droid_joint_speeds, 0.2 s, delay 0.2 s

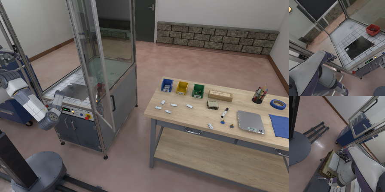R joints -12 44 -19 120 66 -66 -68, 315 -184 857, 11 1 -99, -3 100 0, 73, tips 15 3 125, 21 92 125, 4 90 125, -12 93 122, -28 90 109. L joints 139 31 -89 143 101 -86 111, 306 64 1280, 0 0 -100, -100 0 0, 96, tips 15 12 123, 21 -106 124, 4 -106 125, -13 -107 122, -28 -104 102. Torso joints 821. Base. Camera -484 -1307 1860, 75 27 -60, 34 -94 0

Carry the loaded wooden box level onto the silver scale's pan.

[-0.76, 0.06, 0.13, 0.09, -0.16, 0.47, -0.28, 0.41, -0.002, 0.011, 0.000, 0.000, -0.005, 0.000, 0.000, 0.000, 0.000, 0.000, -0.005, 0.000, 0.000, 0.000, 0.000, -0.01, 0.00, -0.01, 0.01, -0.01, 0.00, 0.01, 0.00, 0.000, 0.000, 0.000, 0.000, 0.000, 0.000, 0.000, 0.000, 0.000, 0.000, 0.000, 0.000, 0.000, 0.000, 0.000, 0.003, 0.000, 0.000, 0.00]
